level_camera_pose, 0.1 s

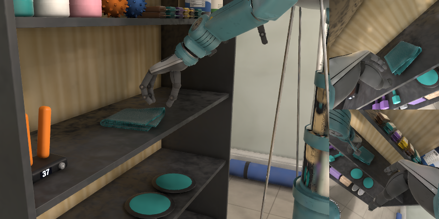R 233 55 1020, 0 100 0, -88 0 47, 96, tips 15 -12 123, 21 106 124, 4 106 125. L -10 212 909, -10 99 3, 93 11 -35, 35, tips 15 -24 124, 21 -73 125, 4 -75 125. Camera 1001, 0 25 97, 100 0 0
R558514505500600500412500547096t500500500i500500500m500500500 L498553477490599503593511465035t500500500i500500500m500500500

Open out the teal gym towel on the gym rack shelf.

L493557486488599504593513467029t500494499i500505500m500504500
